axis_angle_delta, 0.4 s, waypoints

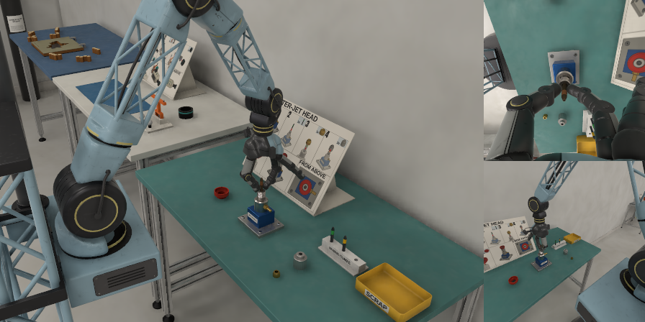R 584 153 952, 0 0 -100, 100 0 0, 10, tips 0 -18 176, 30 125 157, 0 15 178, -30 125 157. Camera -50 -953 1734, 40 78 -48, 89 -46 0

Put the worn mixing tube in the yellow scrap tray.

position: 0.0 0.0 0.1; gripper: 0.0; thumb: 0.0 0.5 -0.2; index: 0.0 -0.3 0.2; middle: 0.0 -0.8 -0.3; ring: 0.0 -0.4 0.3
